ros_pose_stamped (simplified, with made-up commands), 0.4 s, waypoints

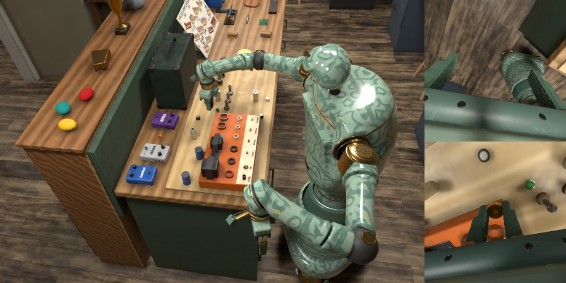R 531 -372 913, 1 0 -100, -45 -89 0, 22. L 440 399 1043, 0 0 -100, 0 -100 0, 110. Base. Camera 555 954 2079, -1 -68 -73, -99 10 -8
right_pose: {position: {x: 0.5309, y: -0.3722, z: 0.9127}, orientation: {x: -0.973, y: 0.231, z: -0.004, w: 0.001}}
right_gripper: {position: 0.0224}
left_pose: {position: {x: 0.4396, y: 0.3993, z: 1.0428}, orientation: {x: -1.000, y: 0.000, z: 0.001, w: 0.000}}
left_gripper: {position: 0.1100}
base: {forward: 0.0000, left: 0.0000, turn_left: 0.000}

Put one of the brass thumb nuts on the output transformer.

right_pose: {position: {x: 0.5147, y: -0.2585, z: 0.9449}, orientation: {x: -1.000, y: -0.009, z: -0.002, w: 0.000}}
right_gripper: {position: 0.0119}
left_pose: {position: {x: 0.4399, y: 0.3997, z: 1.0426}, orientation: {x: -1.000, y: 0.000, z: 0.001, w: 0.000}}
base: {forward: 0.0000, left: 0.0001, turn_left: 0.000}
